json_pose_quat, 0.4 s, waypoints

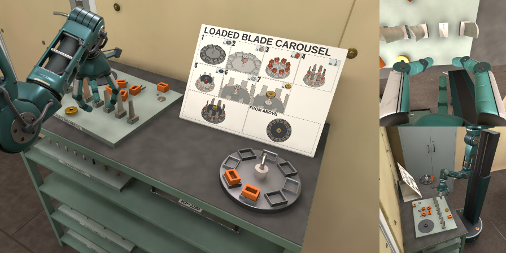R 406 37 100, 0 -1 -100, -76 -66 1, 46, tips 0 -31 152, 27 16 152, -27 16 152. Base. Camera -165 -396 523, 77 22 -59, 30 -95 4
{"arm": {"position": [0.406, 0.037, 0.100], "rotation": [0.004, 0.910, -0.415, 0.000], "gripper": 0.046, "thumb": [0.000, -0.031, 0.152], "index": [0.027, 0.016, 0.152], "middle": [-0.027, 0.016, 0.152]}, "base": [0.000, 0.000, 0.000]}

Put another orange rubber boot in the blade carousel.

{"arm": {"position": [0.444, 0.195, 0.084], "rotation": [-0.003, 0.934, -0.358, 0.002], "index": [0.026, 0.016, 0.152]}}
